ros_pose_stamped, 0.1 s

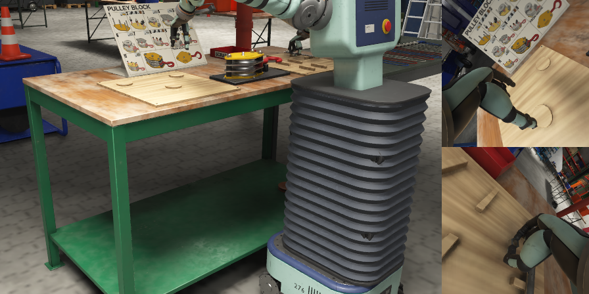R 568 -373 871, 0 0 -100, 98 -19 0, 6, tips 15 27 90, 15 53 91, 5 38 53. L 453 391 1003, -1 0 -100, -100 0 1, 48, tips 13 2 105, 12 -81 106, 5 -37 62. Base. Camera -872 1376 1248, 70 -62 -35, -66 -75 1
right_pose: {position: {x: 0.5675, y: -0.3726, z: 0.8711}, orientation: {x: 0.770, y: 0.638, z: 0.001, w: 0.000}}
right_gripper: {position: 0.0058}
right_thumb: {thumb_x: 0.0149, thumb_y: 0.0272, thumb_z: 0.0902}
right_index: {index_x: 0.0147, index_y: 0.0529, index_z: 0.0914}
right_middle: {middle_x: 0.0054, middle_y: 0.0382, middle_z: 0.0527}
left_pose: {position: {x: 0.4534, y: 0.3905, z: 1.0034}, orientation: {x: 0.706, y: -0.709, z: -0.002, w: 0.002}}
left_gripper: {position: 0.0484}
left_thumb: {thumb_x: 0.0126, thumb_y: 0.0024, thumb_z: 0.1047}
left_index: {index_x: 0.0121, index_y: -0.0806, index_z: 0.1056}
left_middle: {middle_x: 0.0053, middle_y: -0.0367, middle_z: 0.0622}
base: {forward: 0.0000, left: 0.0000, turn_left: 0.000}

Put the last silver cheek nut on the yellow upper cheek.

right_pose: {position: {x: 0.5632, y: -0.3587, z: 0.8805}, orientation: {x: 0.726, y: 0.687, z: 0.001, w: 0.000}}
right_gripper: {position: 0.0000}
right_thumb: {thumb_x: 0.0153, thumb_y: 0.0307, thumb_z: 0.0888}
right_index: {index_x: 0.0152, index_y: 0.0492, index_z: 0.0900}
right_middle: {middle_x: 0.0054, middle_y: 0.0375, middle_z: 0.0532}
left_pose: {position: {x: 0.4531, y: 0.3905, z: 1.0035}, orientation: {x: 0.706, y: -0.709, z: -0.002, w: 0.002}}
left_gripper: {position: 0.0482}
left_thumb: {thumb_x: 0.0125, thumb_y: 0.0023, thumb_z: 0.1046}
left_index: {index_x: 0.0122, index_y: -0.0807, index_z: 0.1056}
left_middle: {middle_x: 0.0053, middle_y: -0.0367, middle_z: 0.0623}
base: {forward: 0.0000, left: 0.0001, turn_left: 0.000}
